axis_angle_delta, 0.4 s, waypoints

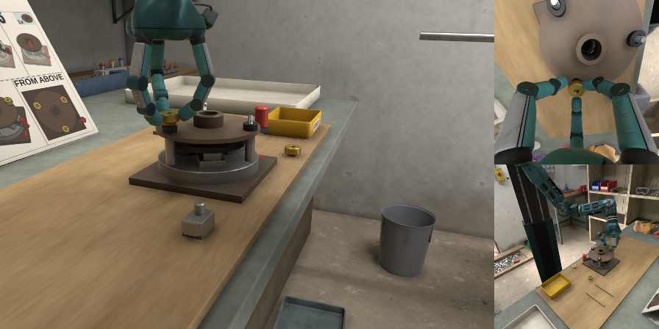R 439 316 117, -1 1 -100, -92 39 1, 31, tips 0 -26 152, 17 10 150, -23 13 153. Base. Camera 21 681 237, 58 -74 -34, -78 -62 2

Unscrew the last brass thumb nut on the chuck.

position: 1.4 0.6 0.1; rotation: -0.01 0.00 -1.00 37.4; gripper: 3.4; thumb: 0.0 0.0 0.0; index: 0.3 0.1 0.1; middle: 0.0 0.0 0.0
